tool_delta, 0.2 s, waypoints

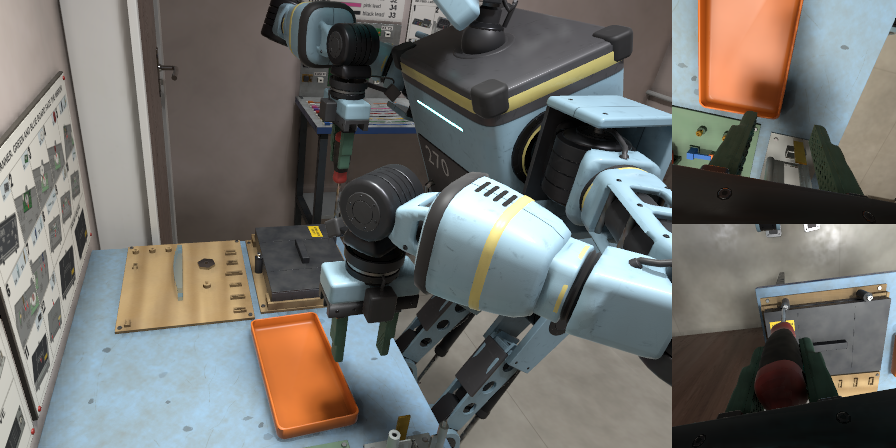R 38 347 889, -2 100 0, 37 0 -93, 29. L 71 440 478, 0 100 0, 96 0 28, 50. Base. Camera 1399, 4 48 88, 100 -9 0

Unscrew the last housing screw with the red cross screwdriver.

R500499500500501556471 L500500500
